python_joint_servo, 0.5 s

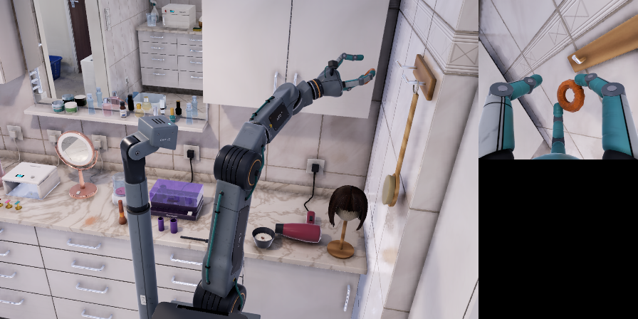R joints 19 7 74 -119 51 -129, 540 -336 859, 44 -85 29, -33 -46 -83, 60, tips 0 -37 147, 33 19 147, -33 19 147. Torso joints 593. Camera -821 -194 1267, 86 15 -49, 18 -98 3
arm.servo_j([0.325, 0.125, 1.292, -2.071, 0.883, -2.244])
arm.gripper.move(0.060)
arm.move_thumb(0.000, -0.037, 0.147)
arm.move_index(0.033, 0.019, 0.147)
arm.move_middle(-0.033, 0.019, 0.147)
torso.move(0.593)

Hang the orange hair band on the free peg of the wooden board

arm.servo_j([0.400, 0.306, 0.841, -1.857, 0.874, -2.450])
arm.gripper.move(0.059)
arm.move_thumb(0.000, -0.038, 0.147)
